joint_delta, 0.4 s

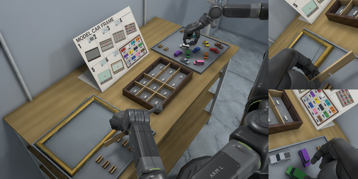R joints 69 85 -73 99 96 -47 -15, 460 -435 95, 0 0 -100, 90 43 0, 15, tips 15 25 124, 16 68 125, 6 44 74, -10 40 66, -22 39 59. L joints 82 72 -88 119 66 -50 28, 452 260 87, 0 0 -100, -90 44 1, 1, tips 15 -39 125, 23 -55 125, 7 -54 126, -10 -41 61, -22 -40 55. Torso joints 265. Base. Camera 129 701 868, 38 -60 -71, -85 -52 -1

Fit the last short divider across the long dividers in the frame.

R500500500500501500500501t500500500i500500500m500500500r500500499l500500499 L525344490396657516246499t500494498i500502500m500502499r500500501l501500501 B500500500
